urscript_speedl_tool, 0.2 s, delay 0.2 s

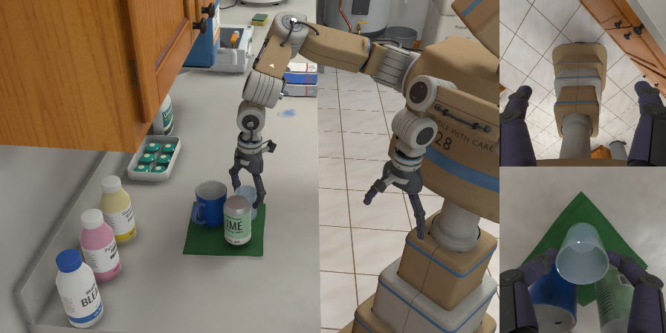R -9 794 955, -5 100 -4, 63 0 -78, 58, tips 0 -38 146, 0 36 146. L 326 733 811, 0 100 0, -63 0 78, 126, tips 0 75 146, 0 -74 147. Camera 1777, 0 59 81, 100 0 0

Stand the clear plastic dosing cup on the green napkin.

speedl(in_tool([0.000, 0.000, 0.000, 0.00, 0.00, 0.00]), a=5) # right
rq_move(76) # right
set_thumb([0.000, 0.000, 0.000]) # right
set_index([0.000, 0.000, 0.000]) # right
speedl(in_tool([0.000, 0.000, 0.000, 0.00, 0.00, 0.00]), a=5) # left
rq_move(0) # left
set_thumb([0.000, 0.000, 0.000]) # left
set_index([0.000, 0.000, 0.000]) # left
